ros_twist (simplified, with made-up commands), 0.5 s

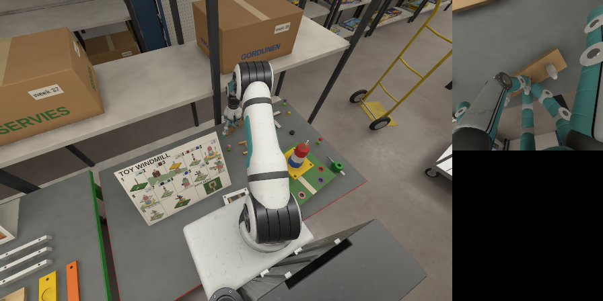R 649 -225 40, 0 0 -100, 96 26 0, 7, tips 0 -11 146, 106 -34 135, 7 9 147, -7 10 147, -105 -34 136. Base. Camera 6 153 888, 49 -25 -83, -46 -89 0

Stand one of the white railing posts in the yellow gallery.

twist: {linear: {x: -0.001, y: -0.001, z: 0.019}, angular: {x: 0.00, y: 0.00, z: 0.00}}
gripper: {position: 0.000}
thumb: {thumb_x: 0.000, thumb_y: 0.000, thumb_z: 0.000}
index: {index_x: -0.020, index_y: 0.006, index_z: 0.012}
middle: {middle_x: 0.000, middle_y: 0.000, middle_z: 0.000}
ring: {ring_x: 0.000, ring_y: 0.000, ring_z: 0.000}
little: {little_x: 0.006, little_y: 0.002, little_z: 0.005}
cmd_vel: {linear: {x: 0.000, y: 0.000}, angular: {z: 0.000}}
